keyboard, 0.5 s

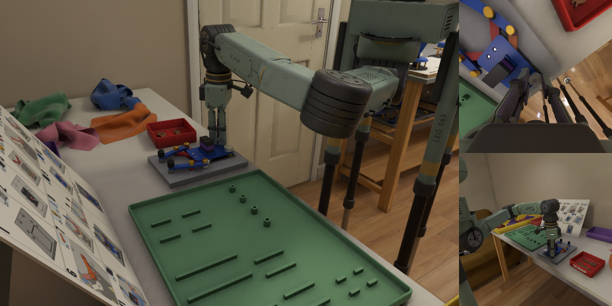R -24 383 853, 0 100 1, 19 -1 98, 22. Camera 436, 0 45 89, 100 -1 0

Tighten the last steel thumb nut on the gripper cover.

> d1 s1 e24 z15
